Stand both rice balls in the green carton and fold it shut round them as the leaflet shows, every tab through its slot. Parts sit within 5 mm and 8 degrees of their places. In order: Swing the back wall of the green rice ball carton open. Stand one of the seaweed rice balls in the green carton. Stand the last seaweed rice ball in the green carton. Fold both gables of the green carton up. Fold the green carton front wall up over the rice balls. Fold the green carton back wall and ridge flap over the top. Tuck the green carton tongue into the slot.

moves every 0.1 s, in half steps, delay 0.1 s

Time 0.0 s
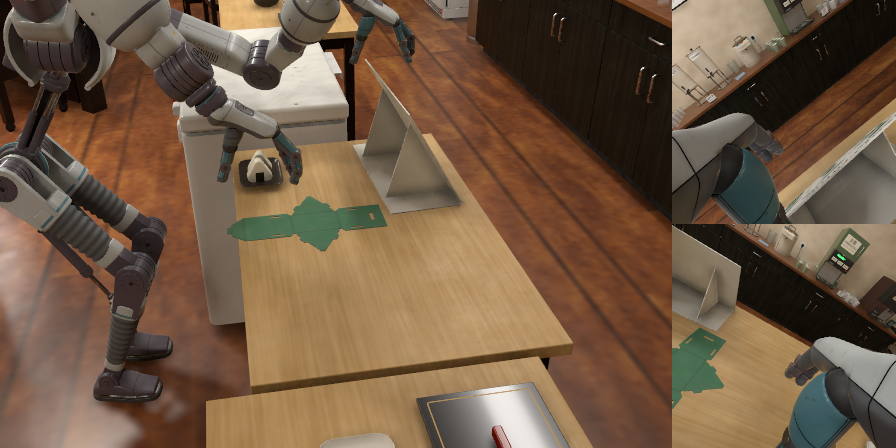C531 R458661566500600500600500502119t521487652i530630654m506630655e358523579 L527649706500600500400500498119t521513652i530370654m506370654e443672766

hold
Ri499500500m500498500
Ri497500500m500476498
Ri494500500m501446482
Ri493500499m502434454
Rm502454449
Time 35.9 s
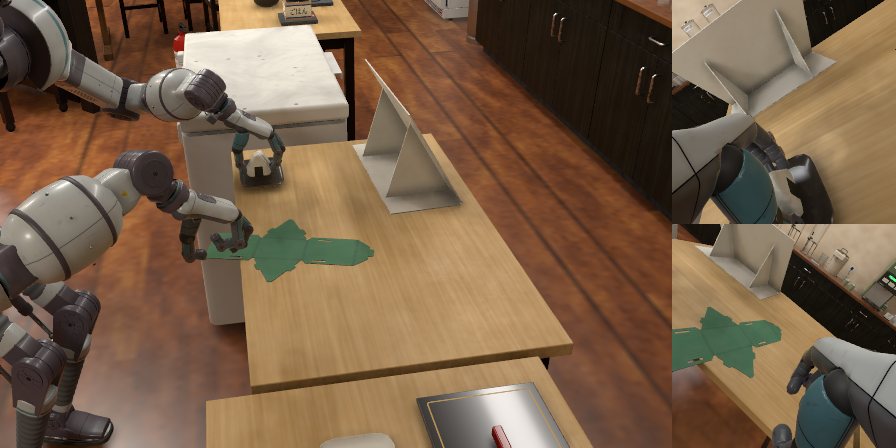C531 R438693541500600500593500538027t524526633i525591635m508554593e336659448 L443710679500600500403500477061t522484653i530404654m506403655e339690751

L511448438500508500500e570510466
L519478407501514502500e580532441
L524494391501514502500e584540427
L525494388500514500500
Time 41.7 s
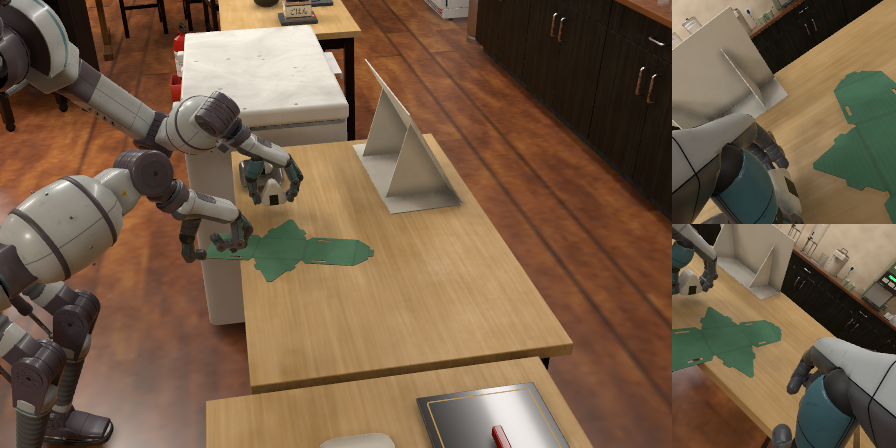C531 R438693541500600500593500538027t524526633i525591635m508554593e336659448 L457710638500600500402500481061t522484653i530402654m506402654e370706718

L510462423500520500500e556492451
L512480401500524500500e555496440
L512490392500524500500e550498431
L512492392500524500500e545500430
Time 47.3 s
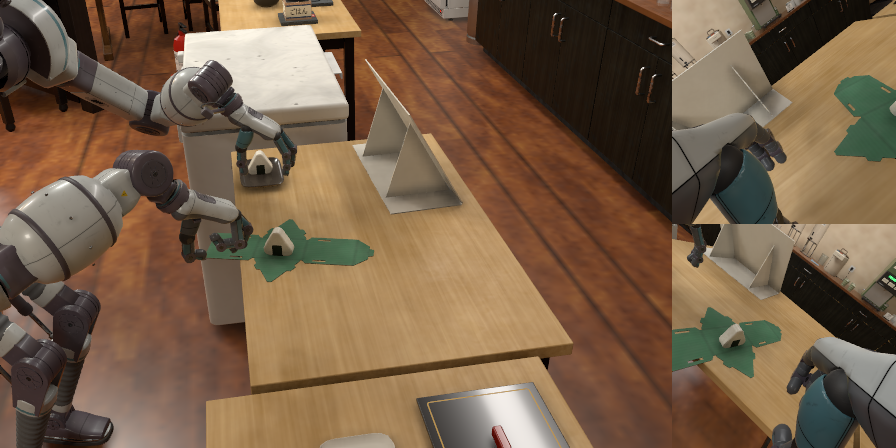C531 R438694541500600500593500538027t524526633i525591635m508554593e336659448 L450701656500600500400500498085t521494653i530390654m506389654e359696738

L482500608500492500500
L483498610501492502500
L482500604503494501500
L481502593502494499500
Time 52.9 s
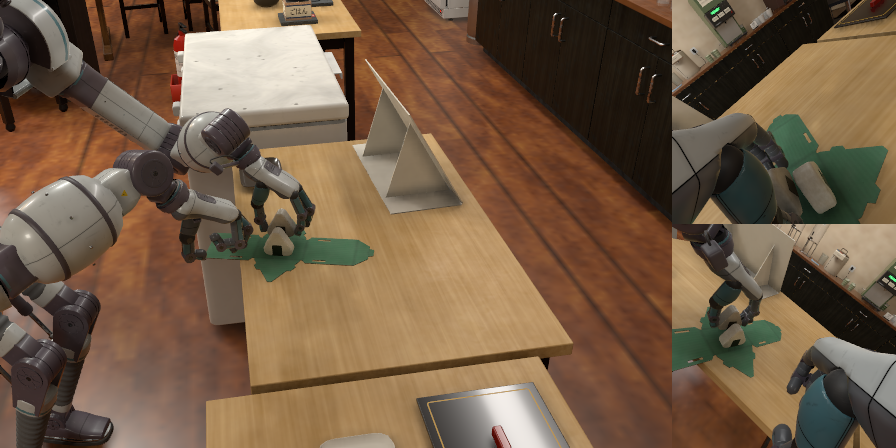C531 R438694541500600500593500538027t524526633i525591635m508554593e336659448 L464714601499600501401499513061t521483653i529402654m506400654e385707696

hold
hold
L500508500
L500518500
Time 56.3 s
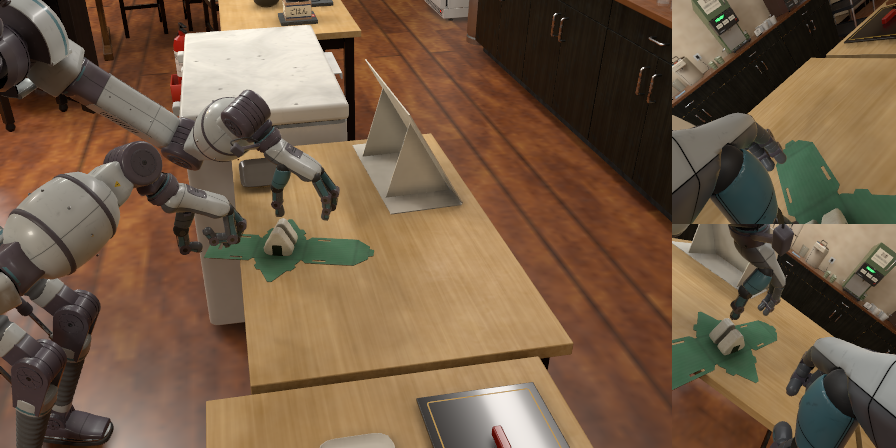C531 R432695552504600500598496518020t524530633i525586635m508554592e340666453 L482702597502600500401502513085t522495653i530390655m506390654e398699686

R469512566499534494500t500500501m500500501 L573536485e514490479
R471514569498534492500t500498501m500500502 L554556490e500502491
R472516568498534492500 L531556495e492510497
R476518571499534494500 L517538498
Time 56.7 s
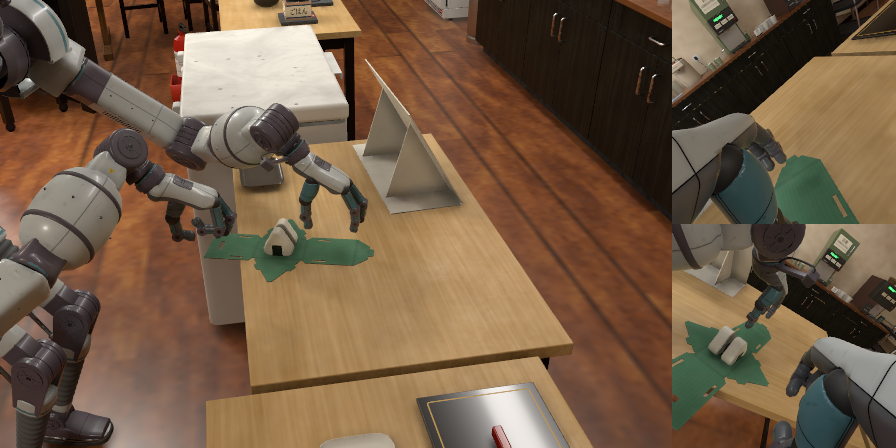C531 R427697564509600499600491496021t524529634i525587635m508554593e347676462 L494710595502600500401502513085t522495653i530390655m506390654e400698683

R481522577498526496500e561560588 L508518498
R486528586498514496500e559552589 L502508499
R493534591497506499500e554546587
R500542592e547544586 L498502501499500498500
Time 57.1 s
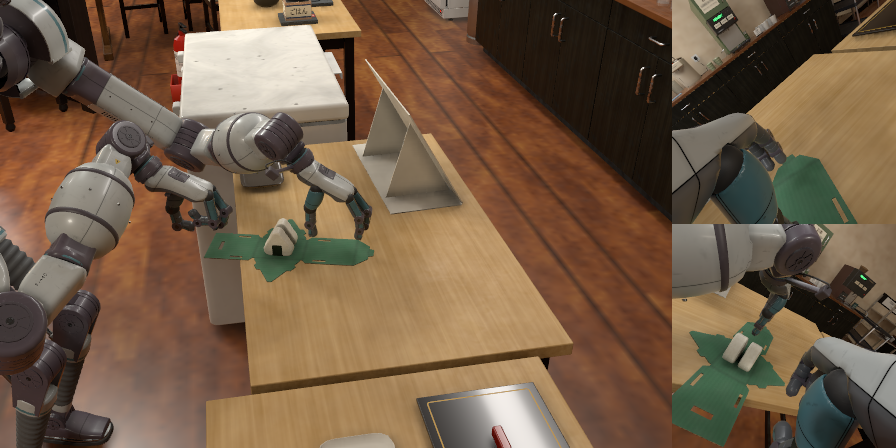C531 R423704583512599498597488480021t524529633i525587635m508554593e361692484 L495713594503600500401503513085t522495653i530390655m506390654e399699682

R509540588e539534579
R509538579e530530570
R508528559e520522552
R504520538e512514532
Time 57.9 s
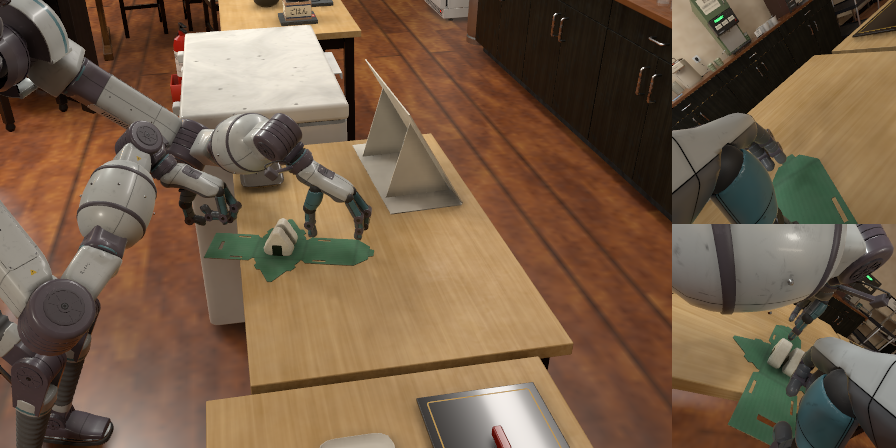C531 R425712602512599497597488480021t524529633i525587635m508554593e369699502 L495713594504600499401504513085t522495653i530390655m506390654e399699683

hold
Lt500502500i499497500m500506499
Lt500508500i497491500m500527489
Lt500514500i494489500m502550463
Lt500516498i493485498m503545446
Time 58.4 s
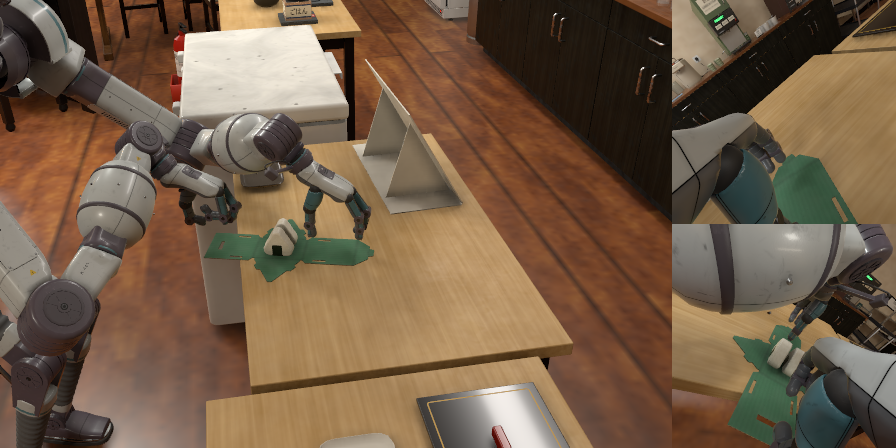C531 R425712602512599497597488480021t524529633i525587635m508554593e369699502 L495713594504600499401504513084t522498654i528385655m506401651e399699683

Lm503524454
hold
hold
Lt500501500
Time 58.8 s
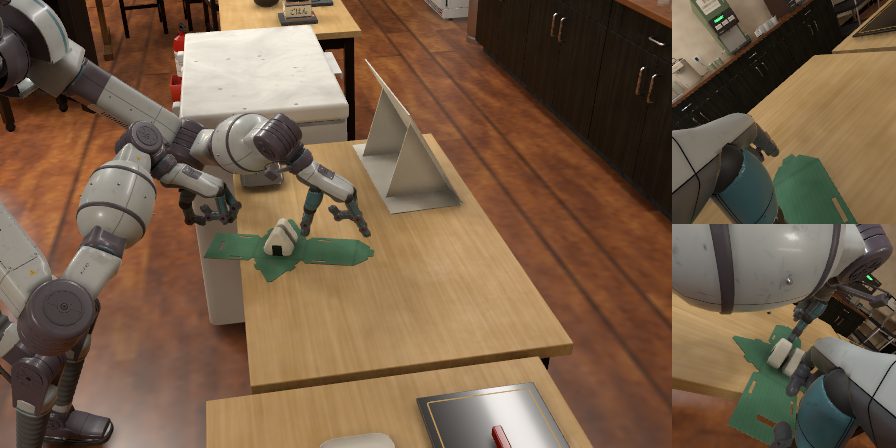C531 R425712602512599497597488480021t524529633i525587635m508554593e369699502 L495713594504600499401504513085t521513652i521370653m509446594e399699683

hold
hold
R500504500 L500504500
R500508500 L500506500t500494502i500502501
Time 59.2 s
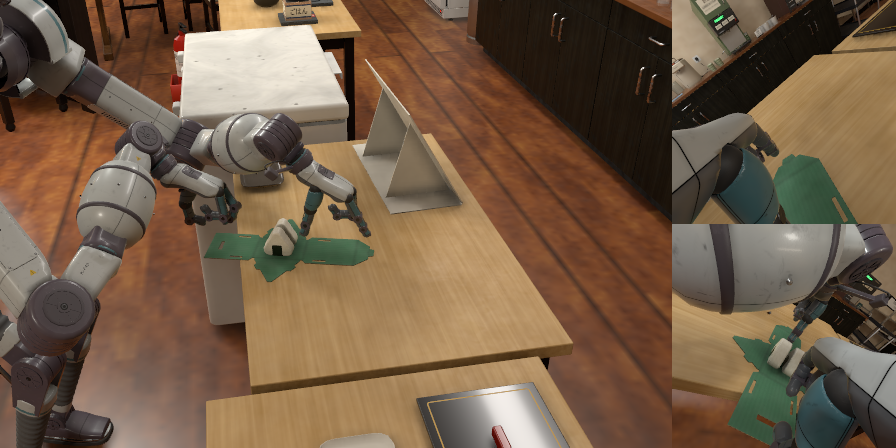C531 R425712602512599497597488480021t524529633i525587635m508554593e369699502 L495713594504600499401504513086t521514652i521370653m509446593e399699683

R500510500 L500508500t500490502i500505502
R500510500 L500510500t500488501i500508502
R500514500 L500512500t500489500i500509501
R500516500 L500512500t500491500i500508500
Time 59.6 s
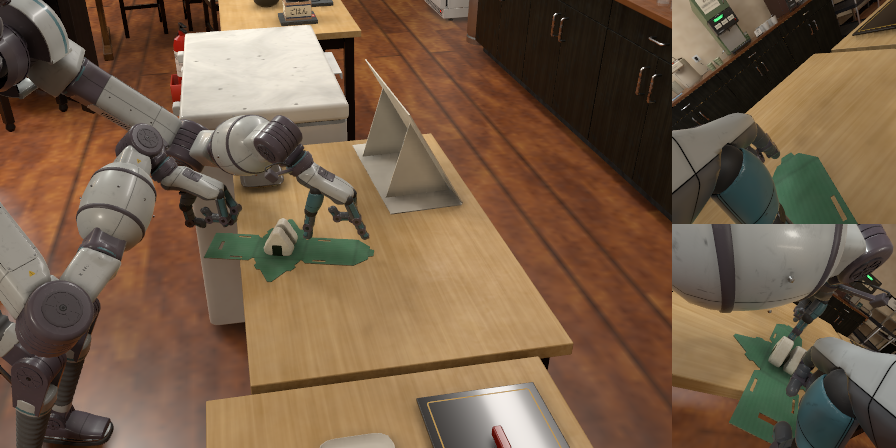C531 R425714601512599497597488480021t524529633i525587635m508554593e368699501 L495715594504600499401504513072t522504654i522377655m509446593e398699683

R500514500 L500512500t500491499i500505498
R500512500 L500514500t500490499
R500514500 L500514500t500490496i500504499
R500516500 L500514500t501490489i500507500
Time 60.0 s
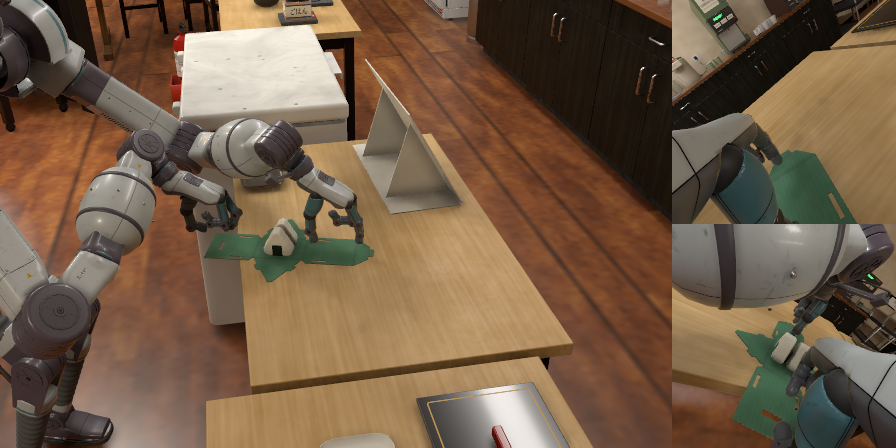C531 R425718601512599497597488480021t524529633i525587635m508554593e366701501 L495718594504600499401504513053t522490653i522388654m509446593e397701683

R500516500 L500514500t502489483i500510496
R500514500 L500514500t502492485i501510490
R500514500 L500514500t501496491i502509485
R500514500e497498495 L498512501t500497496i502508485
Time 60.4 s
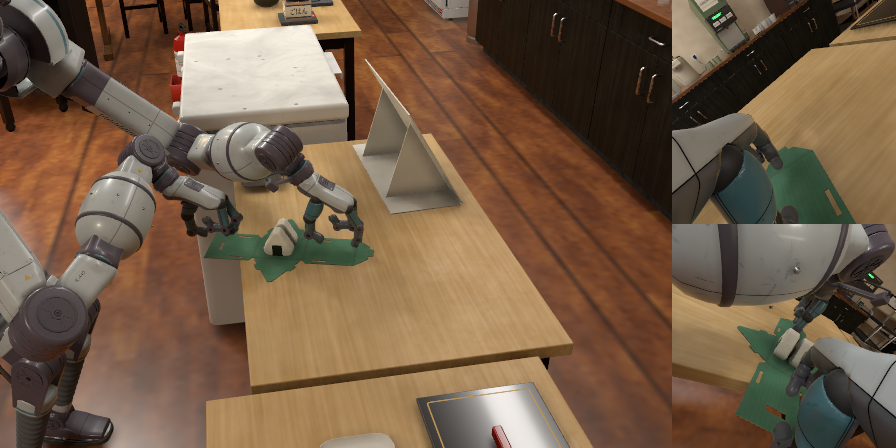C531 R425721601512599497597488480021t524529633i525587635m508554593e365702500 L495721594504600499401504513033t524477635i523402647m509446593e396702683

R500512500e500498496 L499512503t500496498i499501502m500500499
R501510502 L501510502t501491498i500505505m500500497
R501508502 L500510500t500501501i501503496m499500500
R500506500 L502504499t500501503i501504496m500500499
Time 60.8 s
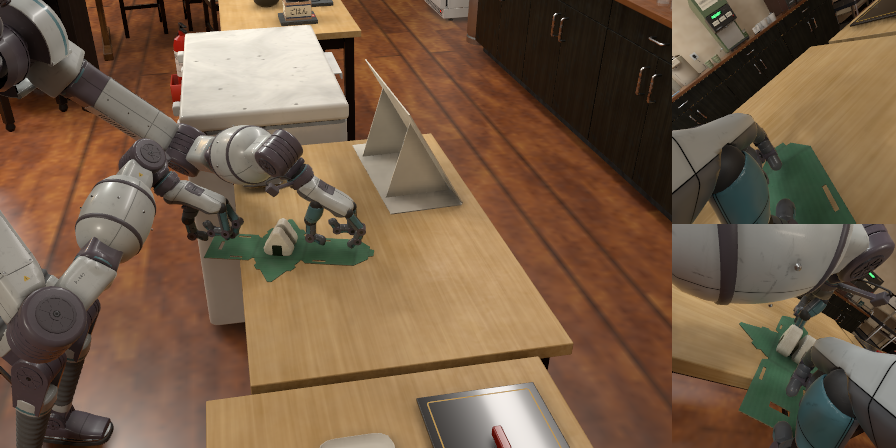C531 R425723602512599497597488480021t524529633i525587635m508554593e364702500 L495723595504600499401504513023t524470632i523408644m509446591e395702683

L500502500t500494498i502509492m500500497
L500500500t500502499i500497497m500500501
Lt500502499i500497498m500500502
Li500496500
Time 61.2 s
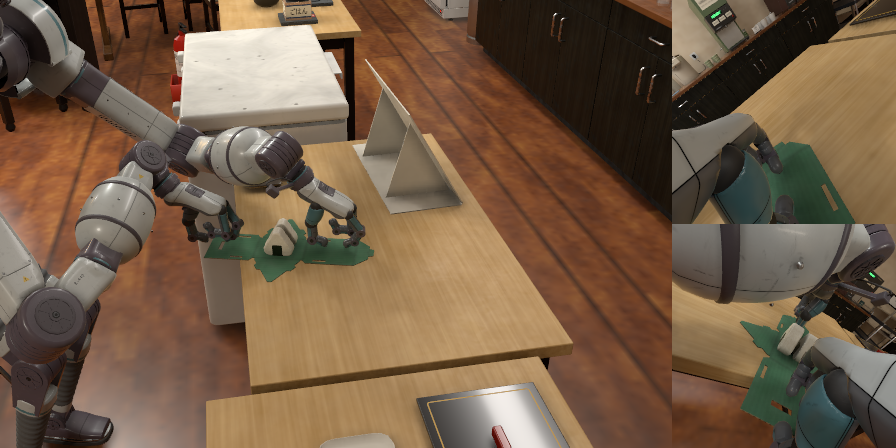C531 R425724602512599497597488480021t524529633i525587635m508554593e364702500 L495724594504600499401504513022t524471632i525412635m508446591e395703683

R500502500 L500502500t500503501i500499500
R500506500 L499508498
R500510500 L497516499500498500500
R500512500 L497518499
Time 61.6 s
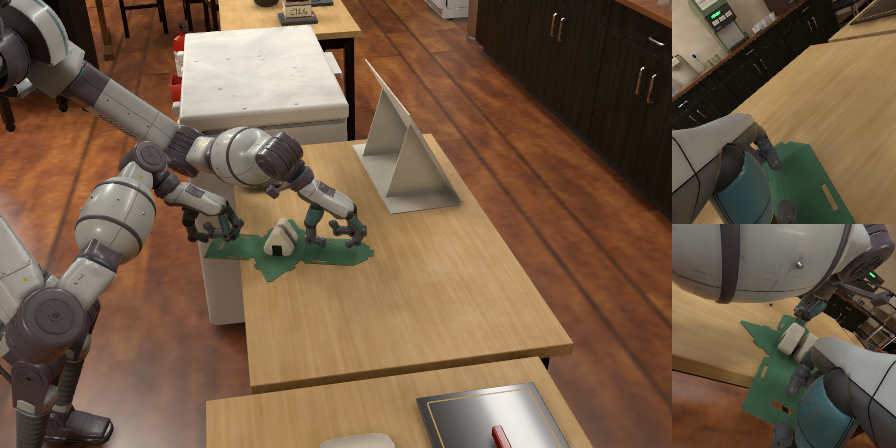C531 R425725602512599497597488480021t524529633i525587635m508554593e363702500 L495725594504600499401504513027t524474634i525409635m508446593e394703683

R500510500 L500514500
R499510498 L500510500
R501510497 L498512501
hold
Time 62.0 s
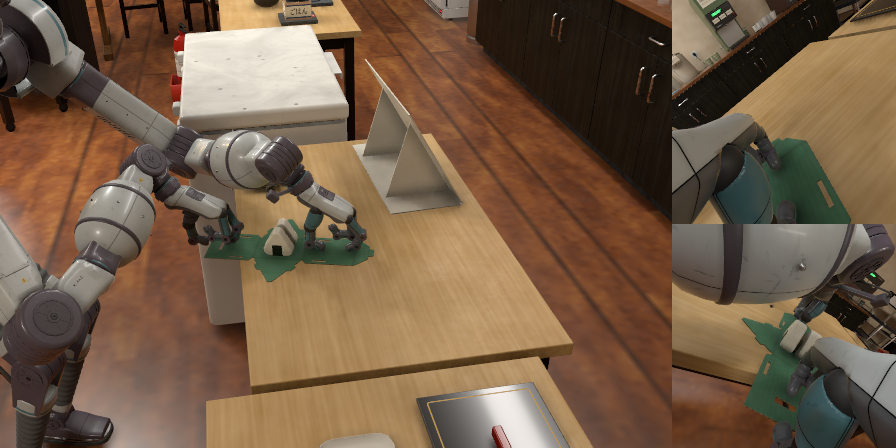C531 R425726602512599497597488480021t524529633i525587635m508554593e363703500 L495727594504600499401504512027t524475633i525409635m508446593e394704683

L500512500
R504500500
R507500501
R511500499
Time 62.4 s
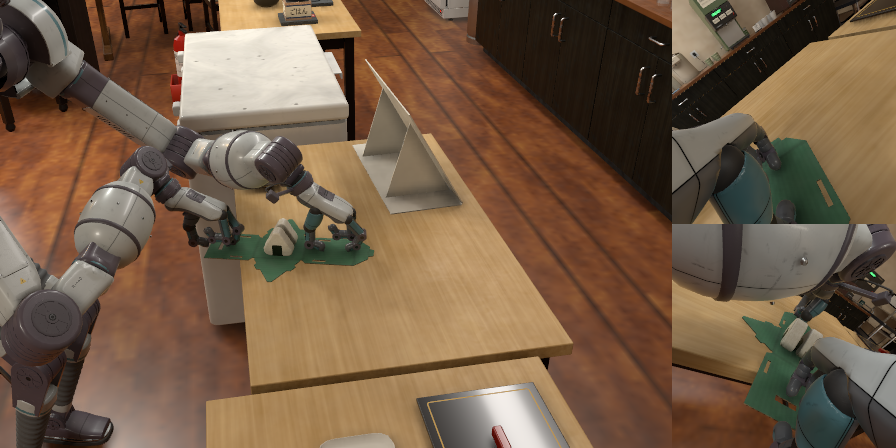C531 R425727601512599497597488480021t524529633i525587635m508554593e362703500 L495727594504600499401504512027t524474633i525409635m508446593e394704683

R511500499 Li500501500
R508496498
R506490499
R504484500t500501499
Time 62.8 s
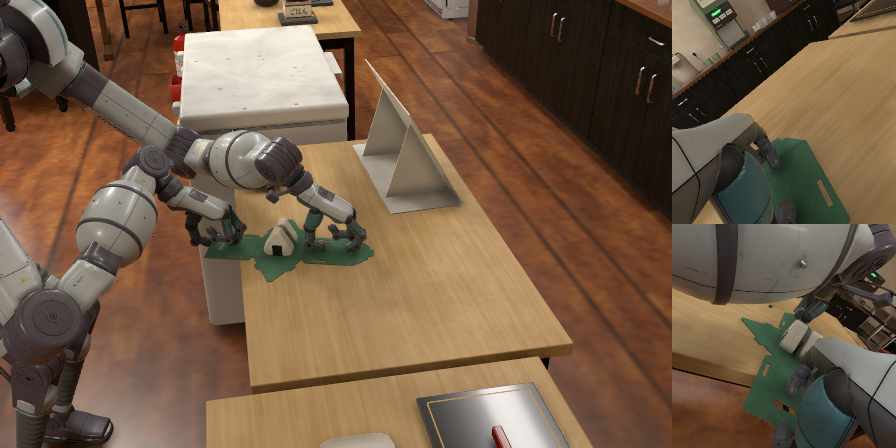C531 R426726601512599497597488480022t524528634i525587635m508554593e363702500 L495727594504600499401504512027t524474633i525409635m508446593e394704683

R504480500e510490497
R506478499t500502499e512488498
R506478499e512492501
R506478499500500500500e512494501 Lt500501502
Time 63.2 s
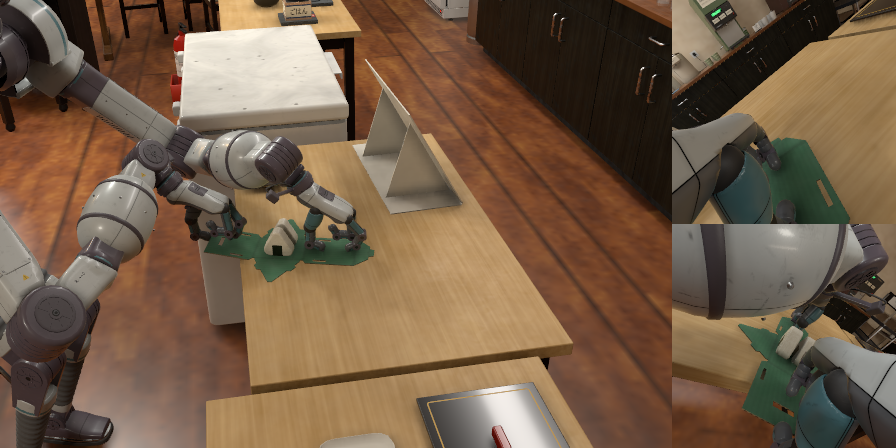C531 R427722601512599497597488480022t524528633i525587635m508554593e365701500 L495727594504600499401504512026t524474633i525409635m508446593e394704683

R508474498
R512470498
R515468499t500502499
R519466497 Lt501502502
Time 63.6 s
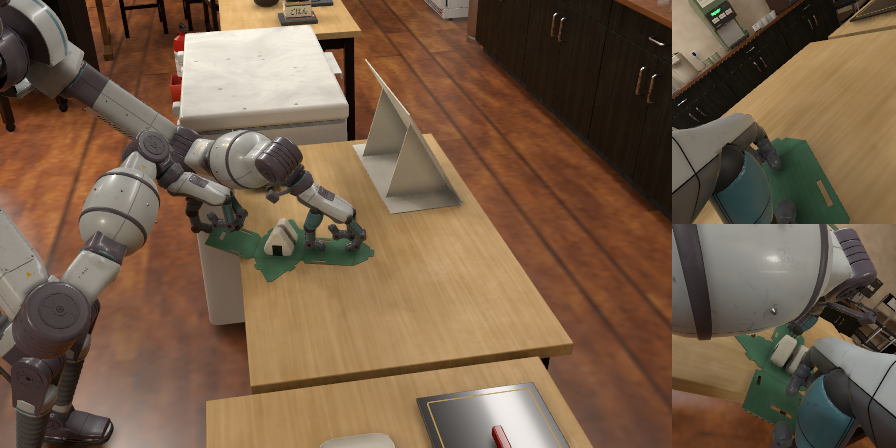C531 R429716601512599497597488480022t524529633i525587635m508554593e368699501 L495727594503600499401504512026t524474633i525410635m508446593e394704683

R522466495
R525466496e523480501
R523470497
R500486500t500501500
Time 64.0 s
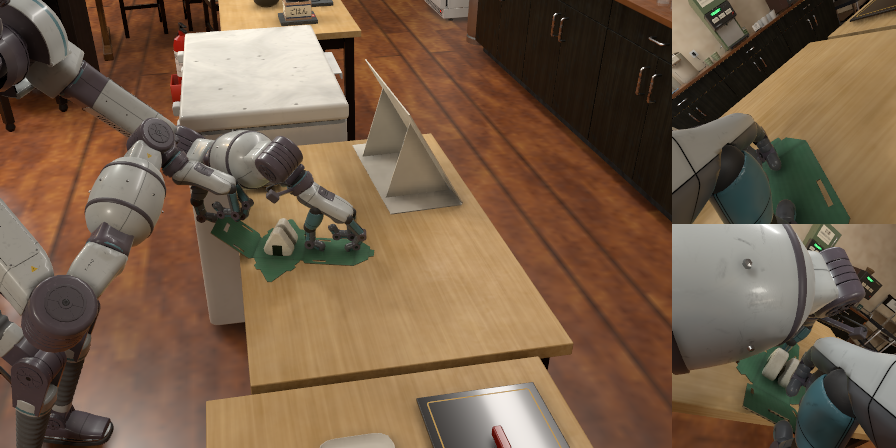C531 R433708600512599497597488480021t524530633i525587635m508554593e372695501 L495727594503600499401503512026t524474633i525410635m508446593e394704683

R473504505 L500510500t501503502
R456522507 L498492501i500499500
R457532504t500498500i500502500 L498474505
R477524490t500495500i500504500e479506482 L493458526t500501500e506486529
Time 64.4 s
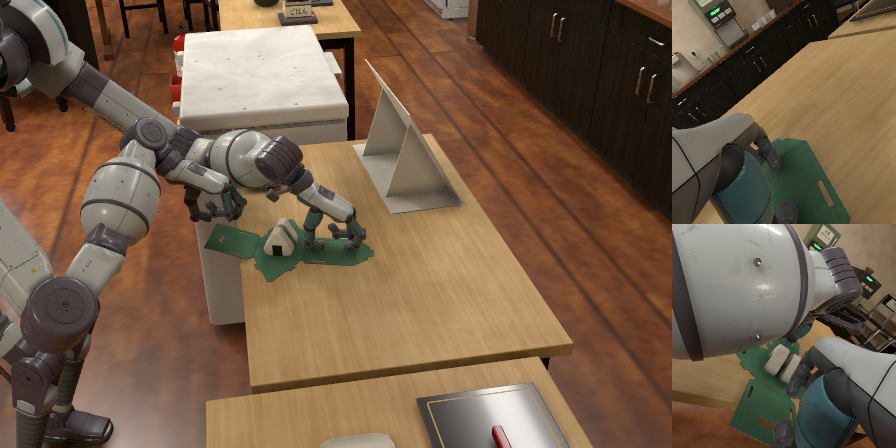C531 R426712601512599497597488480021t524530633i525587635m508554593e369699501 L495724595503600499401503512029t525476635i525409635m508446593e394703683

R500506470e486490469 L485456550t499498499
R519494450e483478450 L480468575t499498498
R528492432e474472437 L476482589
R539492419e470468430 L466492587
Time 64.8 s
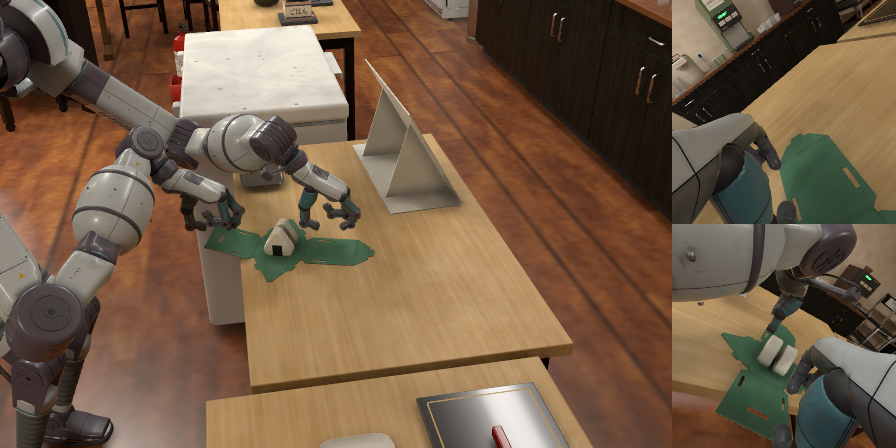C531 R427712594512599497597488480027t524526633i525591635m508554593e366697495 L491718606504600499401504512027t524475634i525409635m508446593e393701692

R547498417e470468432 L455500578498500501500
R556508426504498503500e471470443 L443510563496500502500
R564516440506496503500e474474455 L436516551495500503500
R566526454507494505500e484482470 L433518541493500504500
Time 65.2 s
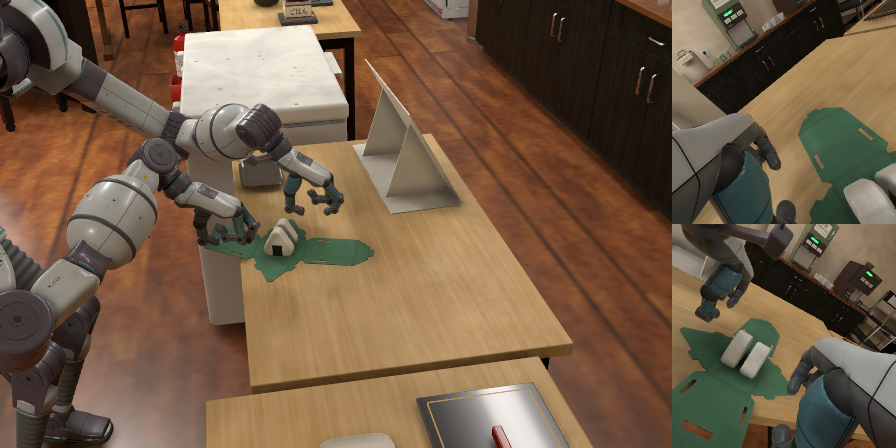C531 R438713577510599499598490481027t524525633i525591635m508554593e360690482 L481718621504600497401505512027t524475633i525409635m508446593e383702708

R569530464507494505500e493488481 L433518532
R569532469507494505500e499490489 L447516523496500502500
R567528472508496503500e501490493 L464512514496500502500
R552524480505496502500 L483508506
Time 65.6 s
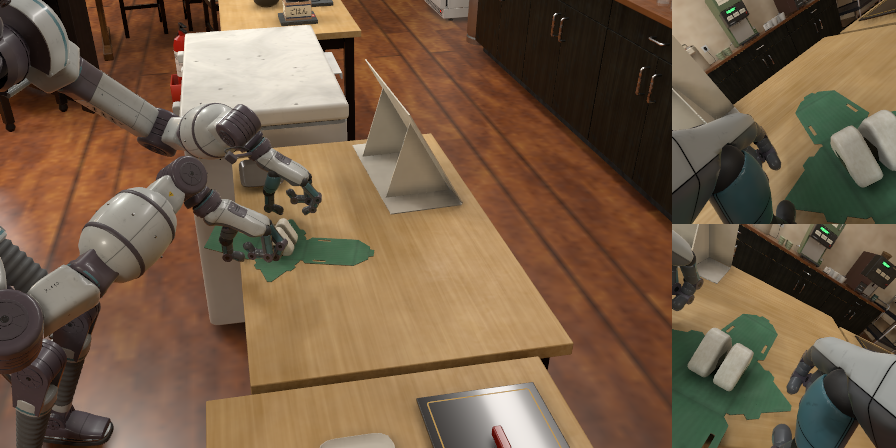C531 R453719570505600504599495485027t524525633i525591635m508554593e359686477 L468721627504600493401505512027t524475633i525409635m508446593e371704719

R537516488504498500500
R518508495503498501500
R506502499 L500500500
hold
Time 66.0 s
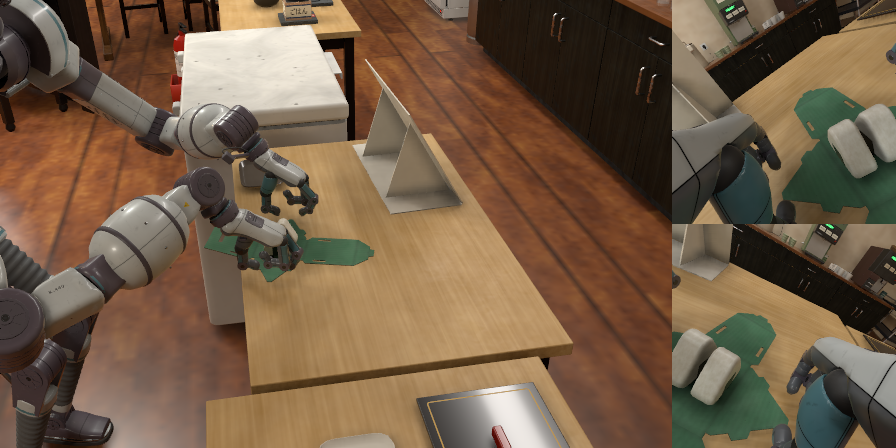C531 R459721568504600506599497487027t524525633i525591635m508554593e360685477 L467722628503600493401504512027t524475633i525409635m508446593e369705720

hold
R500512500 L500510500
R501522497 L502522499
R501524497 L502526499
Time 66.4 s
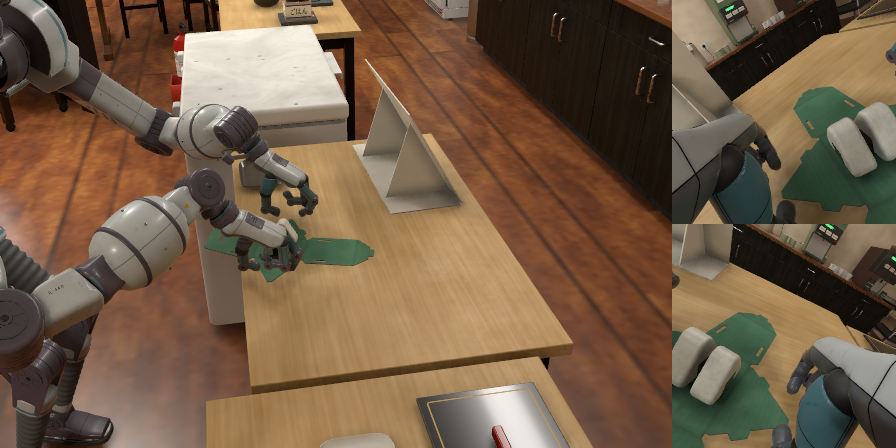C531 R459724567504600506599497487027t524525633i525591635m508554593e359686477 L467724628503600493401504512027t524475633i525409635m508446593e369705720

R502520499 L502520499
R500518500 L500516500
R498514501 L500514500
hold
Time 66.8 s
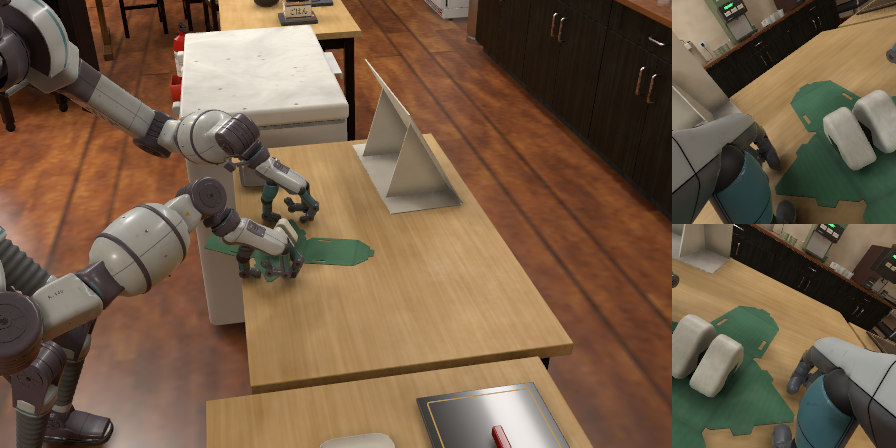C531 R460727567504600506599497487027t524525633i525591635m508554593e358687478 L467727628503600493401504512027t524475633i525409635m508446593e368706720

R500504500t500500501 Lt500500501
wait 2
Rt500499501
Rt500501501i500499500 L501506497t500499501i500502500
Rt500505500i500495500 Lt500495500i500505500
hold
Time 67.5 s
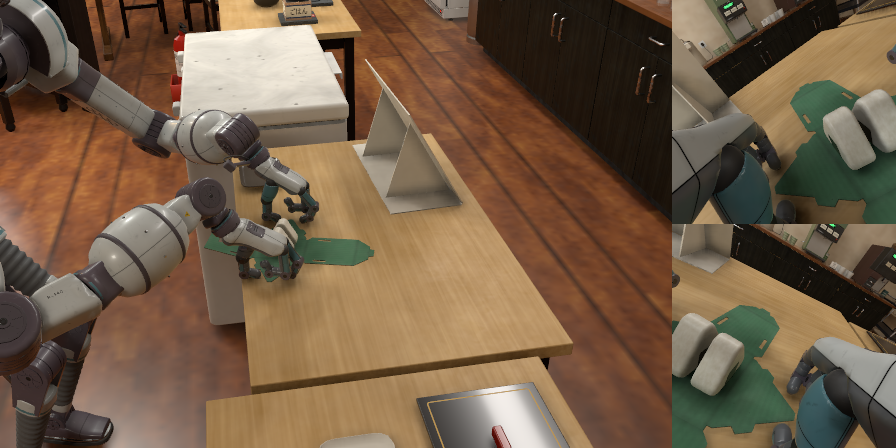C531 R459727567504600506599497487026t524526633i525590635m508554593e358688478 L467727628503600493401503512026t523474633i525410635m508446593e368706720

Rt500504500i500495500 Li501505500
Ri501495500 Li501505500
Rt500502501 Lt500498501i500505500
Rt500502500i501496500 Lt500498501i500505500
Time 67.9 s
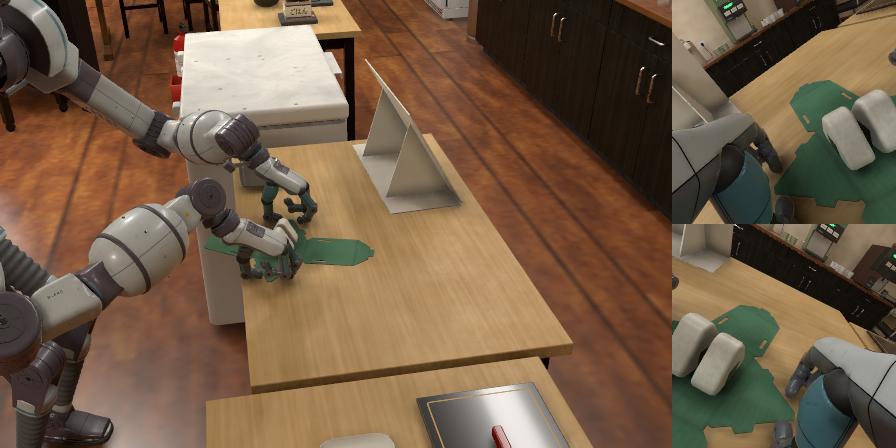C531 R459727567504600506599497487018t524530633i526583635m508554593e358688478 L467727627503600493401504512018t524470632i526417635m508446593e368706720

Rt500503500i500496500 Lt500497500i500505500
Rt500504500i500496500 Lt500496500i500505500
R503504501t500504501i500496501 Lt500496500i500499500
Rt500501500i500499499 L500504500t500496501i500498500
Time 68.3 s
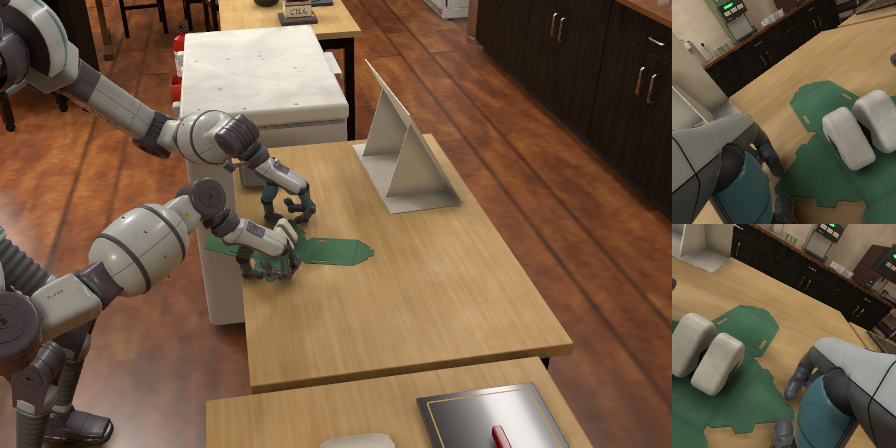C531 R459727567504600506599497487014t524533633i526580635m508554593e358688478 L467727627503600493401504512012t524467633i526422635m508446593e368706720

Rt501502499i501497498m500500497 Lt500500501i500501500
Rm500499496 Lt501499500i501505499m500500498
Rt501503499i501496498m500500496 Lt501499499m500501496
Rm500500496 Lt501498499i501505498
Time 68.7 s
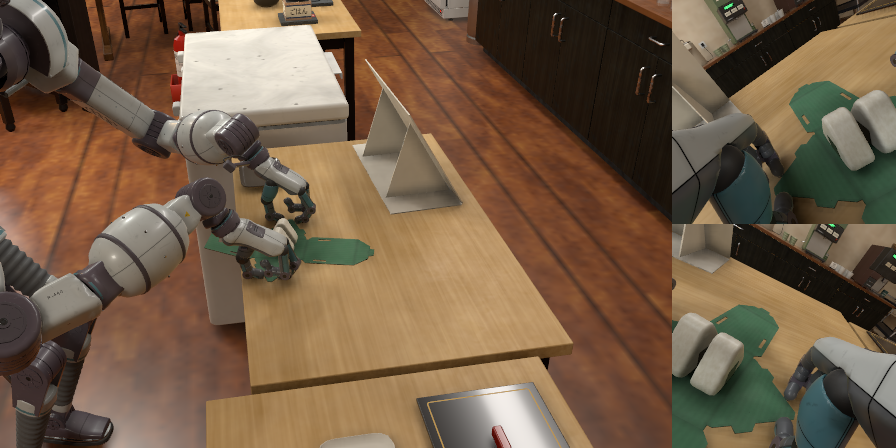C531 R459727567504600506599497487013t524534633i526580635m508554590e358688478 L467727627503600493401504512012t524466633i526421635m508446592e367706720

Rm500500496 Lm500500496
Ri500496499m500500496 Lt500498499m500500496
Lm500500496
Rt500502500i501496499m500500496 Lm500500496
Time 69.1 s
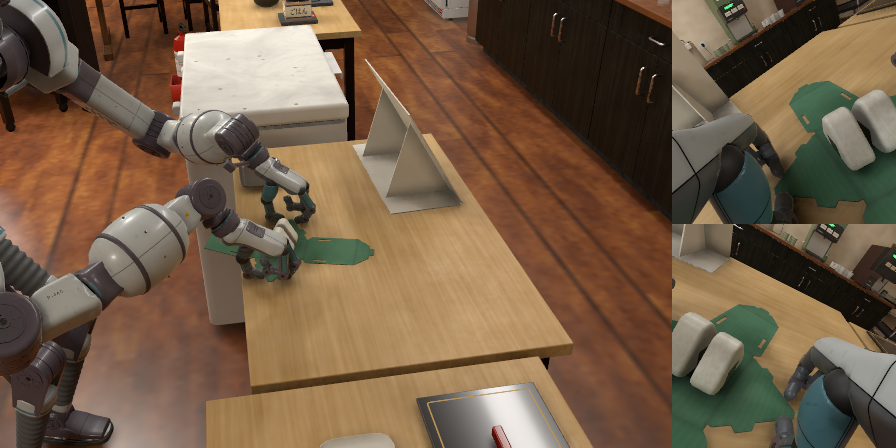C531 R459727567504600506599497487011t524535632i526579635m508554585e358688478 L467727628503600493401504512011t524465633i526422635m508446586e367706720

Lm500500496
Lm500499497
Rt500503499i500497500m500501499
R503500501498500501500 L502502499502500499500
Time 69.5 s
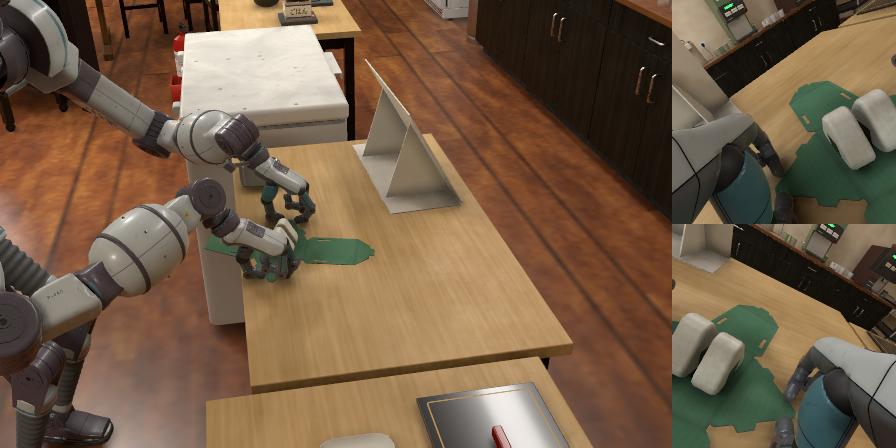C531 R459727567504600506599497487010t524535633i527576634m508554581e358688478 L467727628503600493401504512011t524465633i526422635m508446581e367706720

R503496501496500500500 L500498500504500500500
R501490502494500501500t501503500i500498500 L499490498506500499500
R498486501489500501500 L498484496508500498500t500499500i500502500
R500500500500500500500t500500501i500500501m500499512 L500500500500500500500m500500502
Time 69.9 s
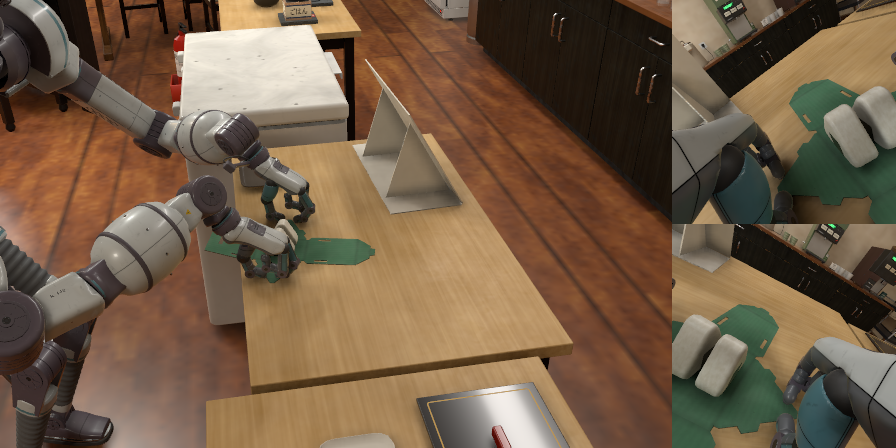C531 R460726567504600503599497487005t524538632i527573634m508555581e360687479 L467726628503600496401504512009t524464632i527425634m508445581e369706719

Rt500503501i500498502 Lt500499500m500500503
Rt500505501i500497501 Lt500499500i500502500
Rt500505500i501495500 Lt500499500m500500502
Rt500505500i501495500 Lt500498500i500502500
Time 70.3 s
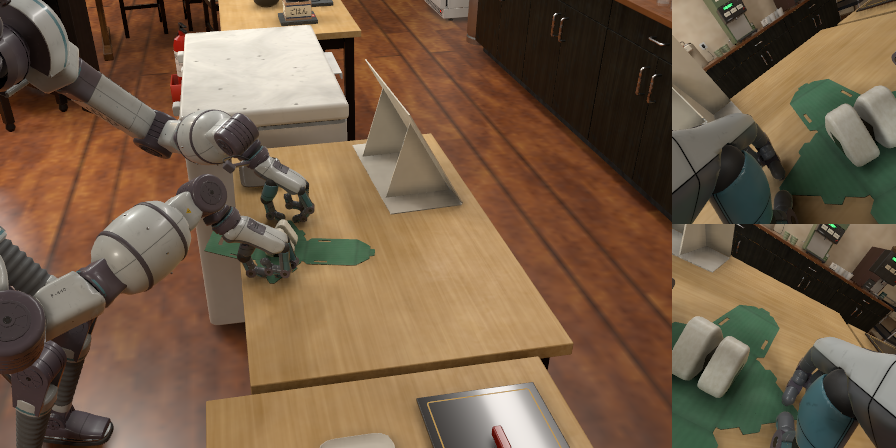C531 R460726567504600504599497487000t524542633i527571636m508554592e359687478 L467727628503600495401504512007t524463633i527426635m508445584e368706719

Rt500504500i501495500 Li500502500
R498498501t500504500i500497500 L500498500t500498500
R496488502491500500500t500504500 L500486496508500498500i500500501m500500508
R497478504483500502500t500504500 L501476493515500499500t500495501i500503501
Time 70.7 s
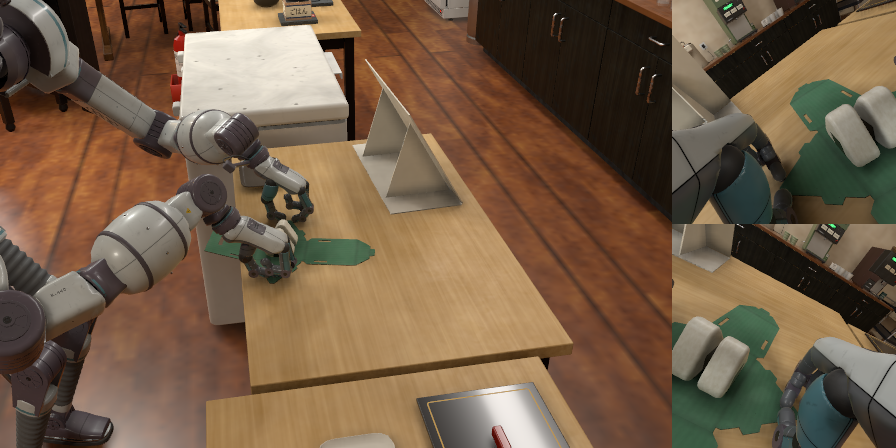C531 R459726567504600503599497487000t524547634i528566636m508554593e360687479 L467726628503600496401504512004t524461633i527428635m508445585e369706719

R499474507488500502500t500500499i500499499 L500474491513500500500t500495501i501504501
R500476509494500501500t500502498i500497498m500500499 L498478492t500495500i501505500
R500478509t501503498i501496498m500499496 L497478490t500495500i501505500
R503476510500500500500 L499476489t500496500i500503500
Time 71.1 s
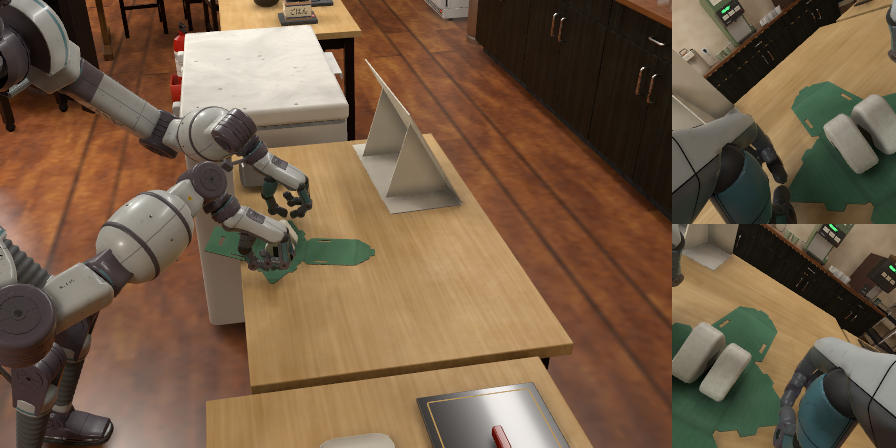C531 R459721569503600495599496487000t524548633i528565635m509554592e364686481 L467721626504600503401503512000t524456633i528433636m508445593e374705716

R504478512506500499500t500503499m500500496 L500476487496502500500t500496500
R502480512511500499500t500503499m500500496e501496497 L500478487489502501500t500495500
R503482514513500500500m500500496e500498496 L498480483486500503500t500500499i500501499
R505478518515500499500m500500496e499500498 L497480481484500504500t500498498i500503498m500500498
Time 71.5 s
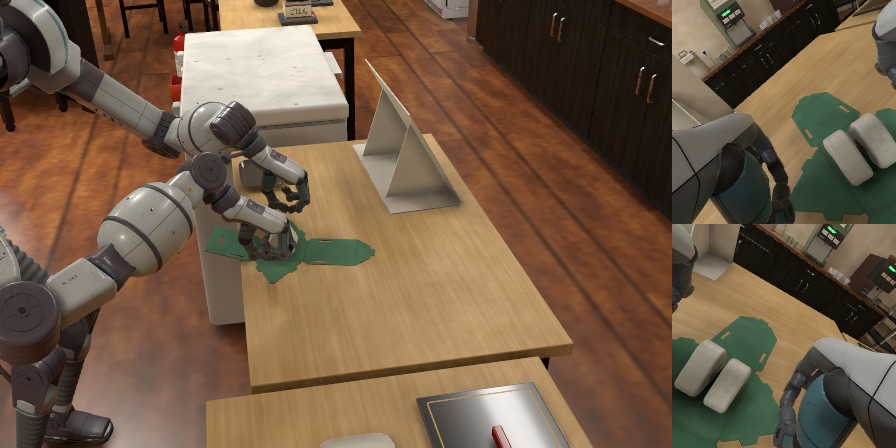C531 R460716571504600500599496487000t524549633i528565635m509554586e365685481 L467716623503600498401504513000t524451634i528434636m508445593e375705714

R502482521517500498500m500500496 L498480479483500502500t501497498i501504498m500501496
R503484523519500497500m500501497 L497484477483500502500i501504498
R502490526519500497500m500501498 L494488476481500503500m500500496
R504490525519500497500m500501499 L497488477481500503500t500497499m500500496
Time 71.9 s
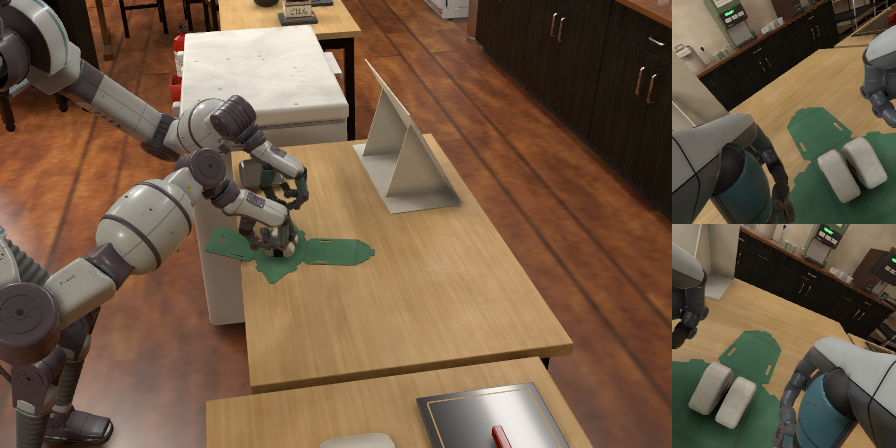C531 R460712576505599513599497487000t524549633i528565635m509554582e364687482 L466712618502599486401503513000t524451633i528436635m509446589e374707712

R503496523519500497500m500501499 L496492479483500502500m500500496
R504496521516500496500 L496496479485500501500m500500496
R504498516512500498500 L495500482488500502500m500500496
R501498511508500498500 L498500488489500501500m500499497
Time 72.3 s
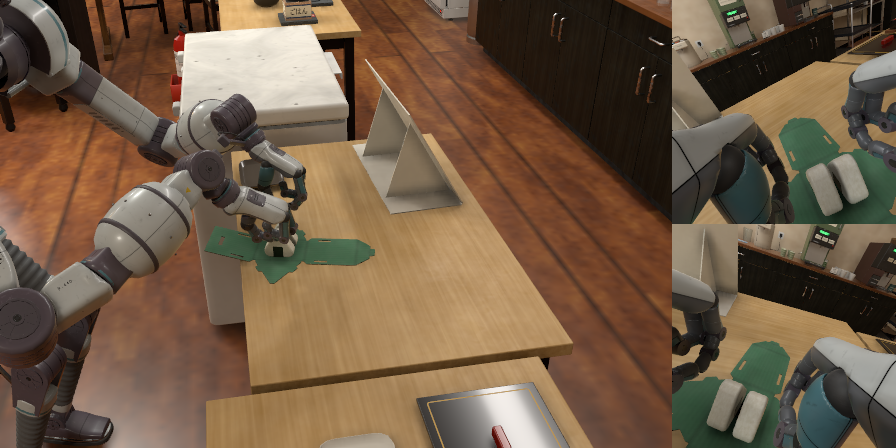C531 R461711582507597525599496486000t524549633i528565635m509555581e362690483 L465711613500597474401503512000t524451633i528436635m509446584e372709710

Lm500499498
R499500503502500499500
R500500500 L500500500
hold
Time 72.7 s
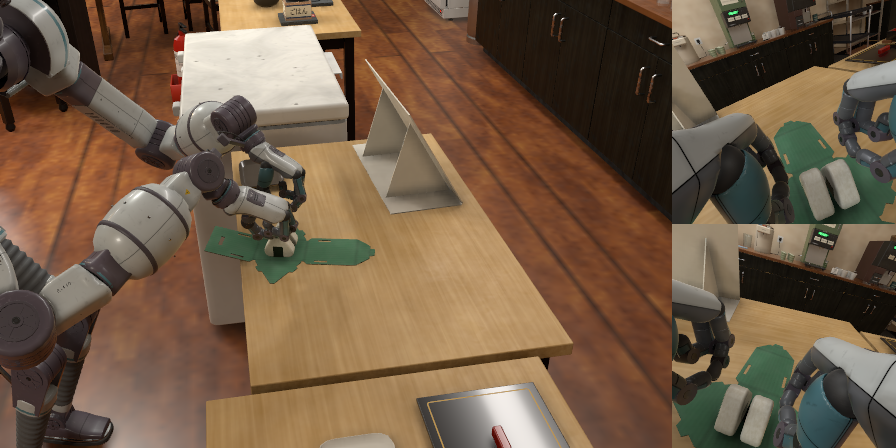C531 R461711583508596528599496486000t524549633i528565635m509555581e361690483 L465711612500596471401503512000t524451633i528436635m509445581e371710710

R501500497 Li500502499
R499502489t500496500i499504500m500499503 L501504511t500503500i499496500m500500502
R498506479t500487500i497517501m500500507 L502508521t500515501i498483501m500500507e493492522
R498510465t500481500i497520500m500500507e480490474 L503512532t500521501i497480500m500501510
